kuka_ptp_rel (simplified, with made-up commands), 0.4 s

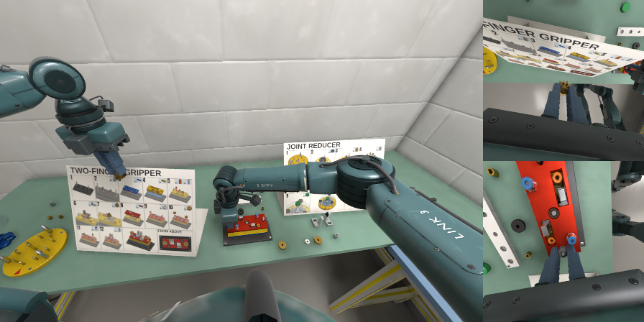R joints 81 -1 -105 77 -96 73 -22, 423 75 78, 0 0 -100, -98 -21 0, 14. L joints 120 72 -105 111 103 -100 39, 393 349 329, 0 0 -100, -1 -100 0, 12. Torso joints 456. Base. Head 5 38. Camera 115 8 596, 78 7 -62, 9 -100 0

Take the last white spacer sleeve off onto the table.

R: PTP_REL {A1 1.75, A2 0.63, A3 1.19, A4 1.67, A5 1.11, A6 1.52, A7 0.49}
R: GRIP(0.0)
L: GRIP(0.2)
